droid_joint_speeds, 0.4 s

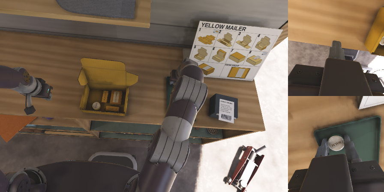R joints 19 64 4 68 5 35 -21, 589 -357 25, 17 0 -99, -3 -100 0, 39. L joints 10 25 9 121 3 19 -14, 410 247 121, 10 0 -99, -2 -100 0, 0. Torso joints 747. Base. Camera 160 -134 844, 37 -6 -93, 5 -100 8

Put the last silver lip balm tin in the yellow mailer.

[-0.14, -0.69, 0.21, 0.75, -0.01, -0.27, 0.13, 0.64, 0.00, 0.00, 0.00, 0.00, 0.00, 0.00, 0.00, 1.00, -0.001, 0.000, 0.000, 0.000]
